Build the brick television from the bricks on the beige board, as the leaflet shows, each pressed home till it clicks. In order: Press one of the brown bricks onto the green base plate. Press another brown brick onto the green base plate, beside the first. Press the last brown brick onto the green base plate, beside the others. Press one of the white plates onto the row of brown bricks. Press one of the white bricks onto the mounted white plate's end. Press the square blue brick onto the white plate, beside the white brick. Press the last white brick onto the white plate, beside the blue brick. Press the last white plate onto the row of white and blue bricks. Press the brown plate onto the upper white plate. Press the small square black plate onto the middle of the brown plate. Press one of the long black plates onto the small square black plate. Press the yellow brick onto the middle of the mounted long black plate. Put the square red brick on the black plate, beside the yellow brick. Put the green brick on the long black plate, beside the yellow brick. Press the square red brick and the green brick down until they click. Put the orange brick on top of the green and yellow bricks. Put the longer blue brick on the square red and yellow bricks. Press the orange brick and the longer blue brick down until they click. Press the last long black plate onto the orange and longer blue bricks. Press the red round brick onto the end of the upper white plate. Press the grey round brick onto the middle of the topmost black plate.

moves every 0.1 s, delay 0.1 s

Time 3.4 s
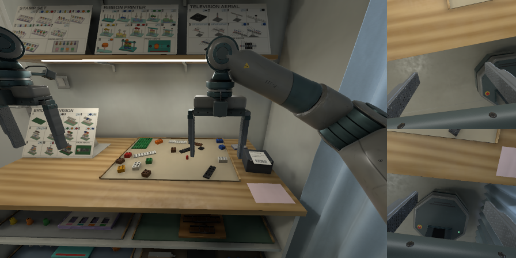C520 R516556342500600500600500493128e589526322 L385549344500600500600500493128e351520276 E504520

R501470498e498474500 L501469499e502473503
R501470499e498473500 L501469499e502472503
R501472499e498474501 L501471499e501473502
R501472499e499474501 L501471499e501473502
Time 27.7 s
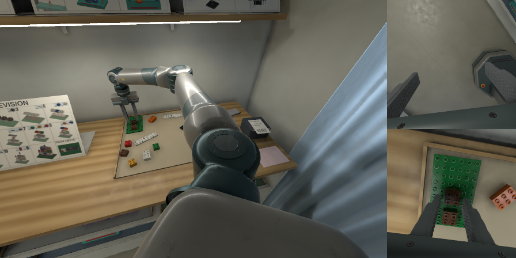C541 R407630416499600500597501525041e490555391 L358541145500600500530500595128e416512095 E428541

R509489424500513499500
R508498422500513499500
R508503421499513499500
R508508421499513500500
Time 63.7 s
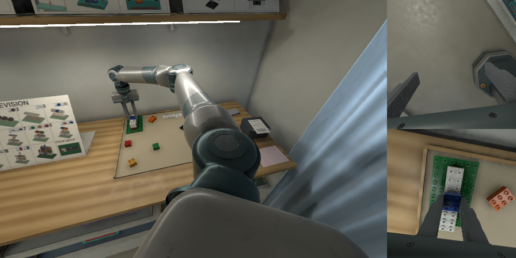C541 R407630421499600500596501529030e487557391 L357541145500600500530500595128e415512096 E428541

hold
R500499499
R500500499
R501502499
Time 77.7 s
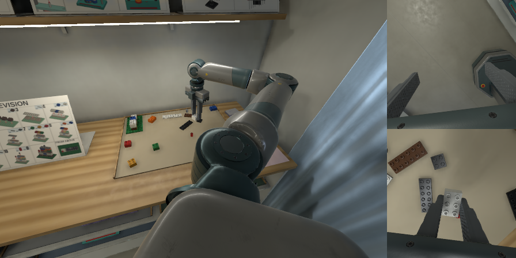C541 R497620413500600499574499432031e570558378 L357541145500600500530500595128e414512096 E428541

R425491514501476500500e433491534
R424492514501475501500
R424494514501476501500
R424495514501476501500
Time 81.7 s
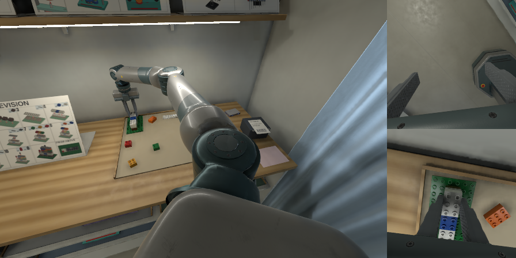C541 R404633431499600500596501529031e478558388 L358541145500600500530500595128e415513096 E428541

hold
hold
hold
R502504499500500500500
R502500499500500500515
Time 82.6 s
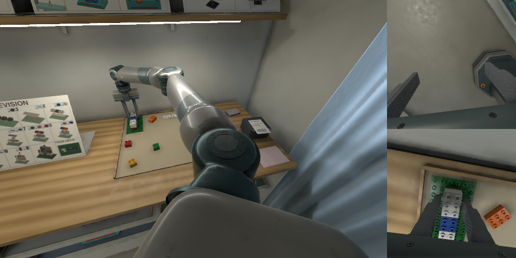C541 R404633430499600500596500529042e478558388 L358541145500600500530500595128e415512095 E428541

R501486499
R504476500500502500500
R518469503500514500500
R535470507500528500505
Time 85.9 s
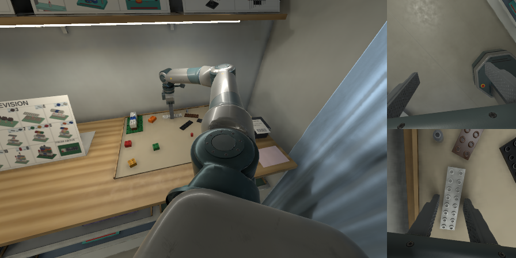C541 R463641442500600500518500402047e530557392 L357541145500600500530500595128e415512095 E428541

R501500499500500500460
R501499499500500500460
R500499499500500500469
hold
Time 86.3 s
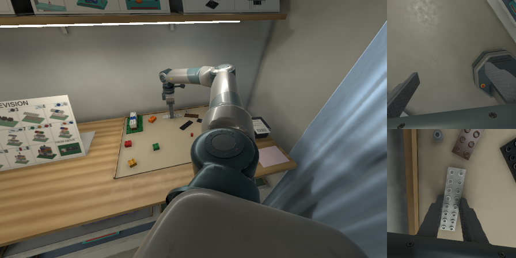C541 R463641442500600500518500402031e530557393 L357541145500600500530500595128e415512095 E428541

hold
R501500499
R501501499
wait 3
R499491498500498500500
R494481497500494500500
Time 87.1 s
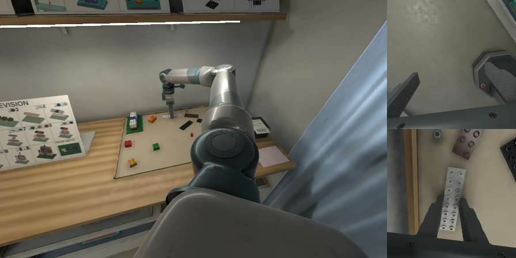C541 R463641442500600500518500402031e530557393 L357541145500600500530500595128e415513096 E428541

R481470492500483500500
R468465487500472500500
R458468482500464499500e471494504
R454473481500461500500e466494504
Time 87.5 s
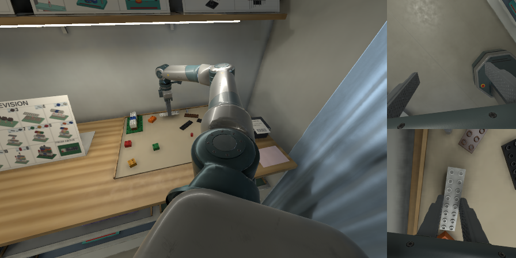C541 R455632440499600500540500408031e525556393 L357541145500600500530500595128e415512095 E428541

R454479481500461500500e464494504
R455483482500461500500e464496502
R455485482500461500500e462497500
R455486482500461500500e461496498
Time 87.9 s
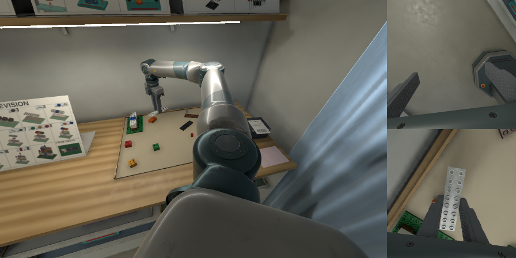C541 R439626433500600500577500436031e513554394 L357542145500600500530500595128e415513095 E428541

R455488482500461500500e460497498
R455490481500461500500e458497497
R455494481500461501500e457497496
R455496482501462501500
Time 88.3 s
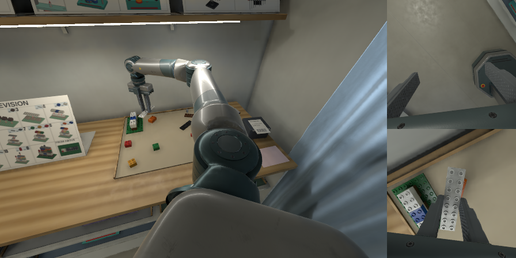C541 R423622427500600499598500479031e500553393 L357541145500600500530500595128e415512095 E428541

R461500484501466501500
R467503486501471501500
R477507490500479500500
R484508493500486500500
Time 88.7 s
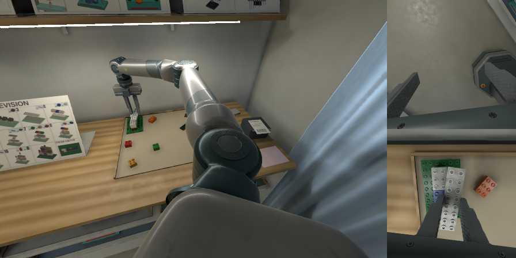C541 R411622422500600500599500515031e491553392 L358542145500600500530500595128e415513095 E428541

R492508496500492500500
R496505498
R499503499
hold
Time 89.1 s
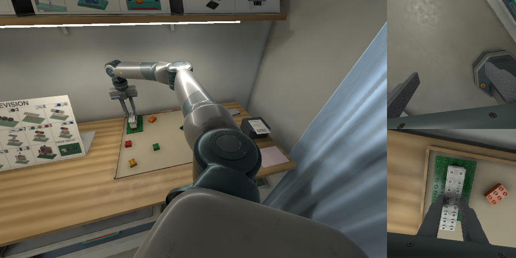C541 R407625421500600500596500528031e487554390 L358541145500600500530500595128e415513095 E428541

hold
hold
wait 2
R502499500
hold
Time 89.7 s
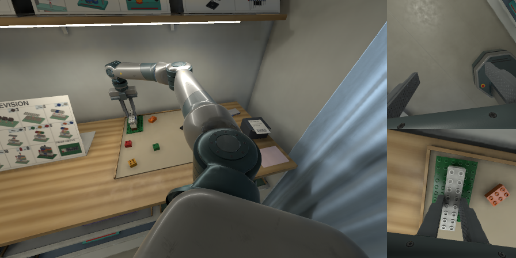C541 R406626421500600500596500528031e486554390 L358541145500600500530500595128e415513095 E428541

hold
hold
R501502499
R501505499
R502506499500499501500
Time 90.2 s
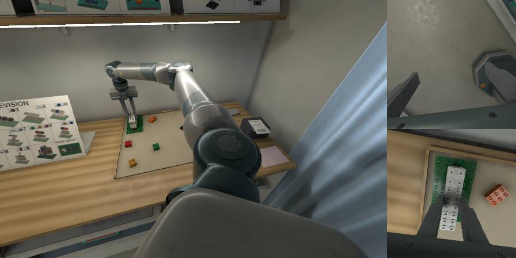C541 R407626421500600500596500528031e487554391 L358541145500600500530500595128e415513095 E428541

R501504499
R501503500
R501503499499500500500
R502506500
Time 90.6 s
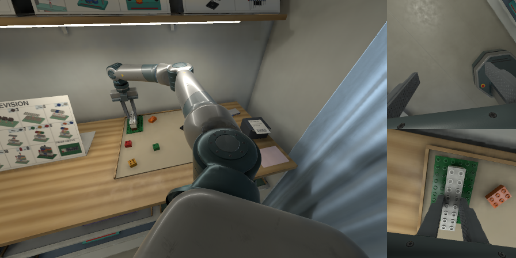C541 R407628421499600500596501529031e487555391 L358541145500600500530500595128e415513095 E428541

R503509500500500499500
R503510500
hold
hold
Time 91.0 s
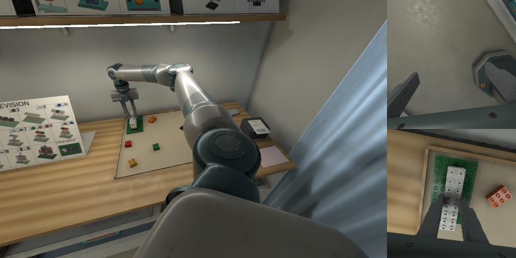C541 R407628421499600500596501529031e487556391 L357542145500600500530500595128e415513096 E428541

hold
R502505499
R501500499500500500500
R501499499
R501499499500500500514
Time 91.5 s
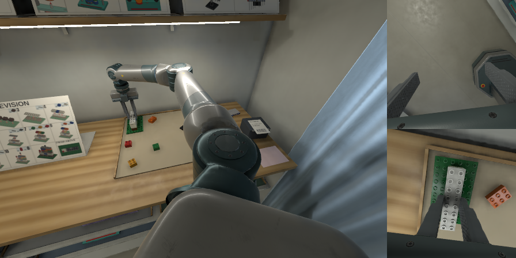C541 R407628421499600500596501529031e487555391 L357542145500600500530500595128e415513096 E428541

R501499499500500500510
hold
R501498499
R501497499
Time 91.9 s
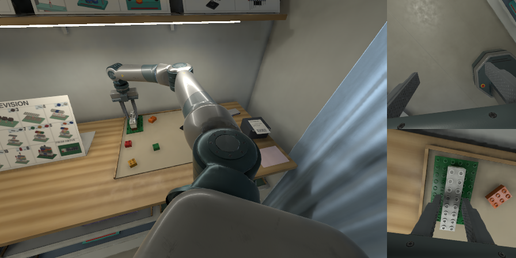C541 R407628421499600500596501529041e487555391 L358541145500600500530500595128e415513095 E428541

R501492500
R501487500
hold
hold
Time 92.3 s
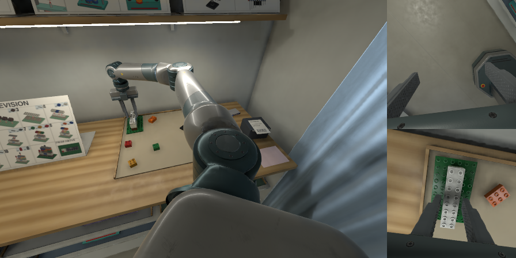C541 R407625421499600500596501529041e487554391 L358541145500600500530500595128e415513095 E428541

R501499500
R500500500500500499460
hold
hold
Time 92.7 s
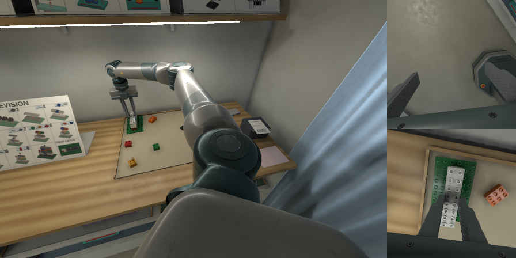C541 R407625421500600500596500529000e486554390 L358541145500600500530500595128e415513095 E428541

hold
hold
R502502500
R502506500
R503512500
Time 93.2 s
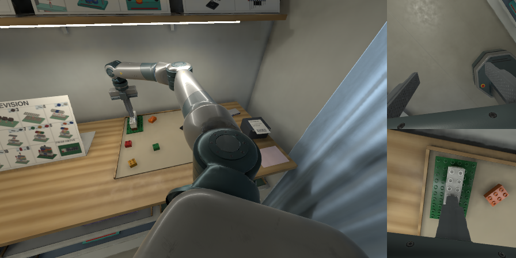C541 R407626421500600500596500529000e486555391 L358541145500600500530500595128e415513095 E428541

R504517500500500499500
R505523501
R506528501499500497500
R506529501
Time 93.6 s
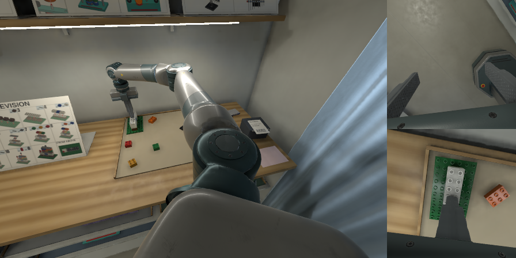C541 R406627422499600501596501529000e485556392 L357542145500600500530500595128e414513097 E428541

hold
hold
hold
hold
R504511500499500499500
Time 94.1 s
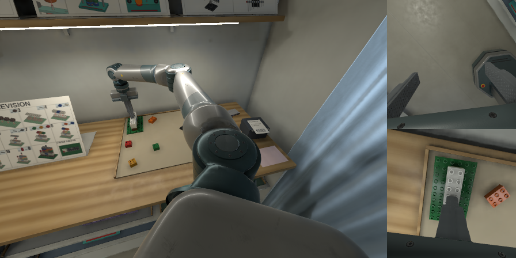C541 R406627423500600500596500529000e485556392 L357542145500600500530500595128e414513098 E428541

R503498499500500500514
R506486500500503500508
R514477502500508500513
R533470507500520500500
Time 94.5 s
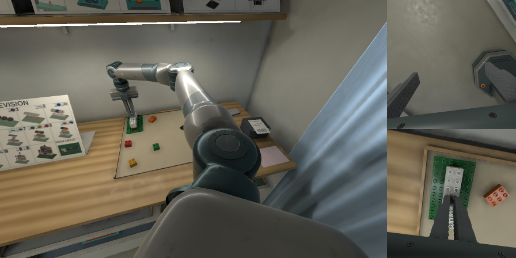C542 R408625421500600500596500527006e488555390 L357541145500600500530500595128e415512095 E428541

R552475511500532500511
R565484515500540500500
R568493517499543500507
R568499518499544500500
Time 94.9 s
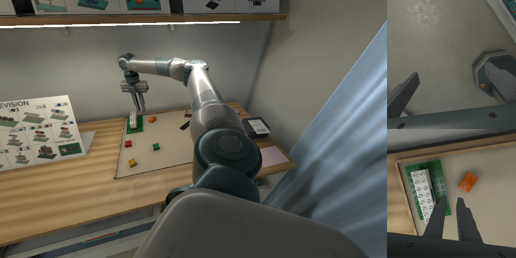C541 R428618426499600501599501484027e507553394 L358541145500600500530500595128e415513095 E428541

R568503518499544500507
R568505517499544500500
R569507517500543499506
R568509516500543499500
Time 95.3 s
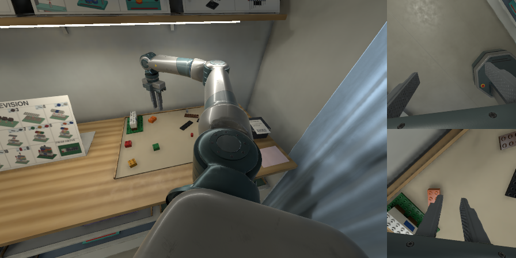C541 R451619433500600500577500436040e527554393 L357541145500600500530500595128e415513095 E428541

R568511517500543500507
R568514517500544500500
R568516517500544500500e544505488 Le499501501
R568520517500544500500
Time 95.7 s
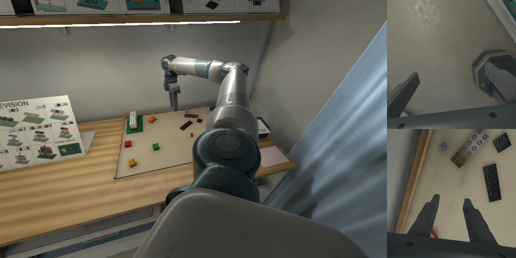C541 R475624439500600500534500406047e544554389 L357541145500600500530500595128e415513095 E428541

R565523516500542500500
R553525513500533500500
R537524508500523500500
R520516504500512500500
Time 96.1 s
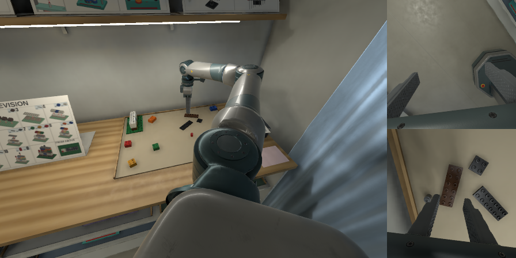C541 R493633444500600500492500400047e554555385 L357541145500600500530500595128e414513096 E428541

hold
hold
hold
hold
hold
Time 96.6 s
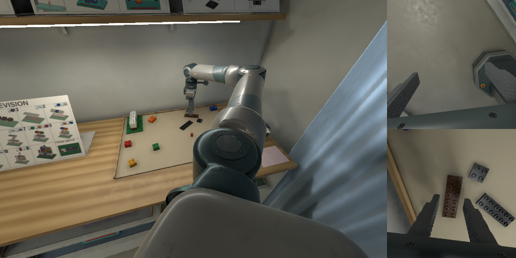C541 R496635444500600500487500401047e556555385 L357541145500600500530500595128e414513096 E428541

hold
R499499499
hold
hold
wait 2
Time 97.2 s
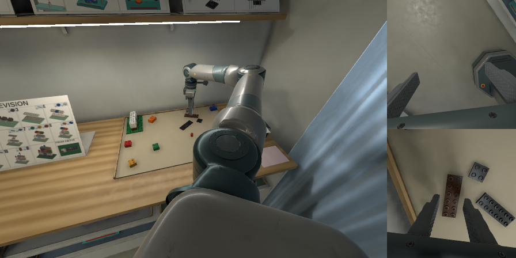C541 R495635444500600500487500401047e555555385 L357541145500600500530500595128e415513096 E428541

R501508499
R501517498
R501519498
R500514499
R500506500
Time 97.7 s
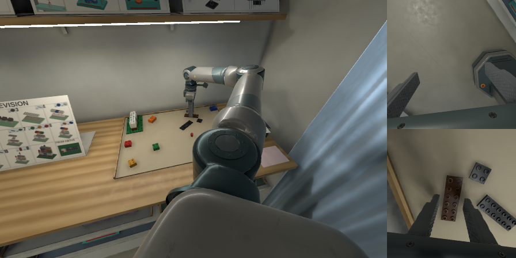C541 R495640444500600500487500401047e554556386 L357541145500600500530500595128e415513095 E428541

R500503499
hold
hold
hold
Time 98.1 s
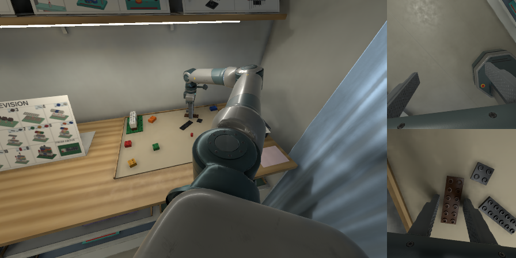C541 R495641444500600500487500401047e554556386 L357541145500600500530500595128e415513096 E428541

R501499499500500500460
R501498499500500500460
R501499499500500500470
hold
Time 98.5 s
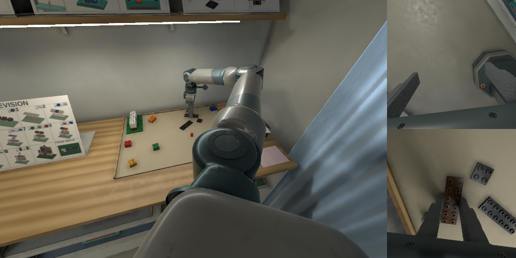C541 R495641444500600500487500401031e554556386 L357541145500600500530500595128e415513096 E428541

hold
hold
R500500499
R500501499
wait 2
R499489499500499500500
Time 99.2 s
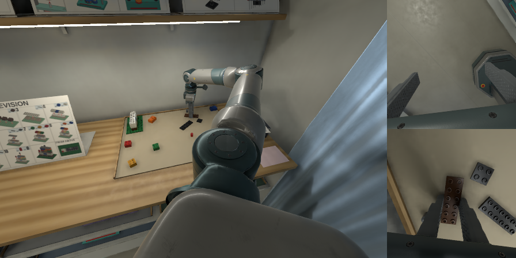C541 R495642444500600500487500401031e554556386 L357541145500600500530500595128e414513096 E428541

R495477498500496500500
R479462495500486500500
R462456491500476500500
R446458487500466500500
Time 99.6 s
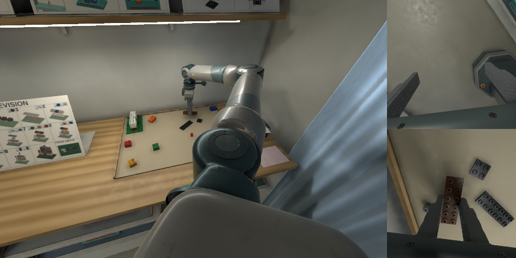C541 R489632443500600500501500400031e552555386 L357541145500600500530500595128e414513096 E428541

R438466485500461500500
R434475485500458500500
R434481485500458500500
R434485485500458500500
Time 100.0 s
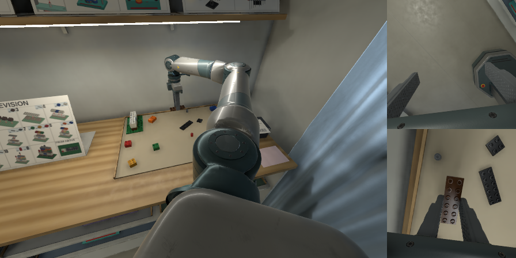C541 R467622438500600500548500412031e538554391 L357541145500600500530500595128e415513096 E428541

R435487484500458501500e448495509 Le499499501
R434490484500458501500e445493507
R434492485501458501500
R434495485501458500500
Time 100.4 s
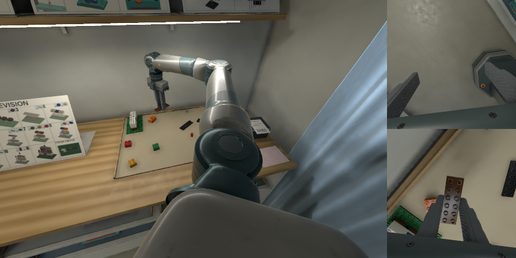C541 R444619433500600499584500446031e520552394 L357541145500600500530500595128e415513095 E428541

R434497485501458500500
R434500485500458500500
R436503485500459501500
R443506486500463501500
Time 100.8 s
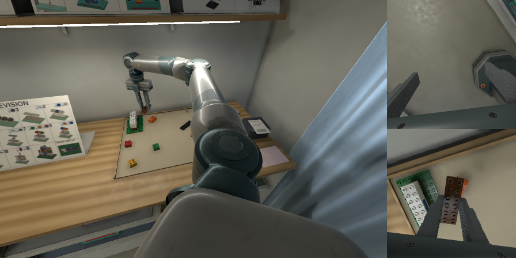C541 R421619428501600499600499494031e498552393 L357541145500600500530500595128e415513095 E428541

R453508489501469501500
R466509492501477501500
R478510494501485501500
R488509497501492501500
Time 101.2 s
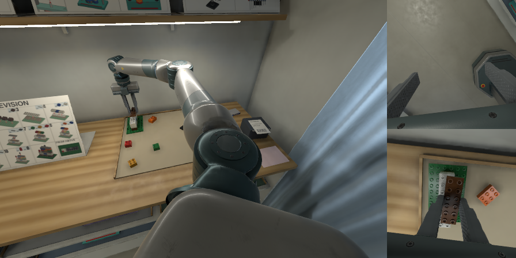C541 R407622425500600500597500526031e485553390 L358541145500600500530500595128e415513095 E428541

R495506499
R499503499500499500500
hold
R501500499
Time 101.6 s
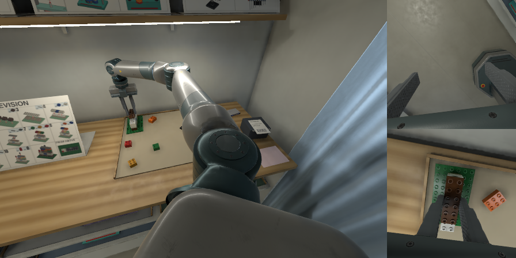C541 R406624425500600500596500529031e484554390 L358541145500600500530500595128e415513095 E428541

hold
hold
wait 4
R502499499
hold
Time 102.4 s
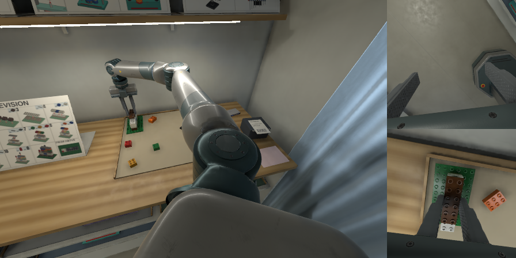C541 R406624425500600500596500528031e484554390 L358541145500600500530500595128e415513095 E428541

hold
hold
R501501500500499500500
R501504499
R501505499
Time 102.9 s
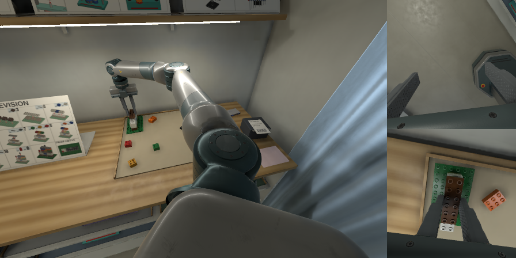C541 R406625425500600500596500529031e484554390 L358541145500600500530500595128e415513095 E428541

R501504499
R501503500
R501504500
R502508500
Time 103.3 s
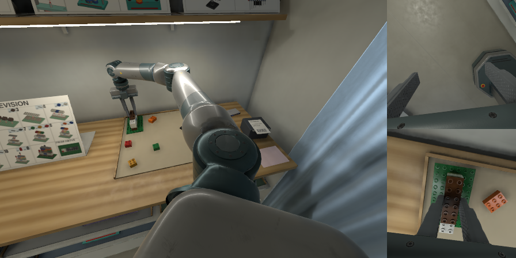C541 R406626425500600500596500529031e484555390 L358541145500600500530500595128e415513095 E428541

R503513500
R504518500499500499500
R505522501499500498500
R505522501
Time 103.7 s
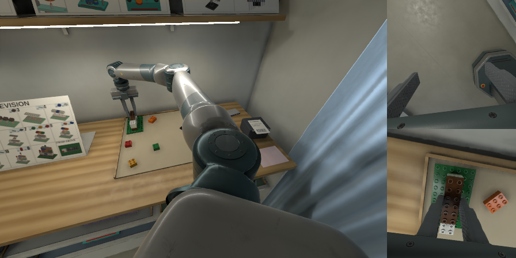C541 R405627426499600500596501529031e483556391 L357542145500600500530500595128e415513096 E428541

hold
R505518501
hold
hold
R503509500499500499500e499498500
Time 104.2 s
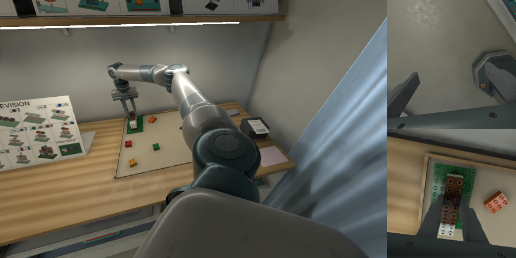C541 R405628426499600500596501529031e483556391 L357542145500600500530500595128e414513097 E428541

R501501499500500500500e501496500
R501499499
R501499499500500500515
R501499499500500500511
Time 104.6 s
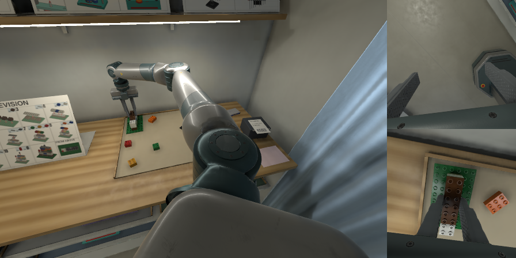C541 R406627425499600500596501529031e484555390 L357541145500600500530500595128e415512096 E428541

hold
R501498499
R502497499
R504488500
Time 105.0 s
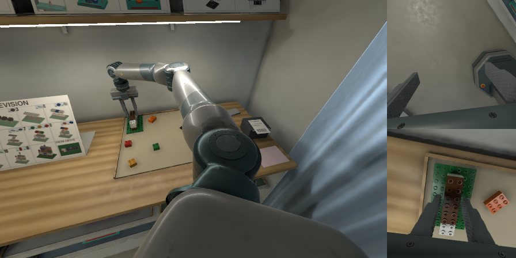C541 R406627424499600500596500529042e484555390 L358541145500600500530500595128e415512095 E428541

R509479500500501500500
R527473501500505500500
R548474502500509500505
R566482504500512500500
